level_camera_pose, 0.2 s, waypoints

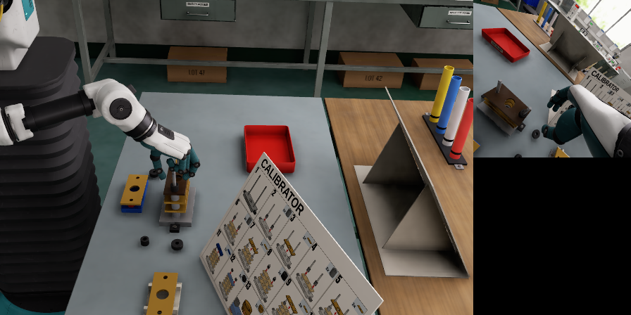R -121 699 905, 0 100 0, 99 0 16, 35, tips 15 21 124, 24 72 125, 6 72 125, -10 40 66, -21 39 60. Base. Camera 1683, 2 58 81, 100 -3 0
R470675476500600500599500516035t500500500i500500500m500500500r500500500l500500500 B500500500

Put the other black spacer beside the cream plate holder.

R468674484500600500600500503036r500501500
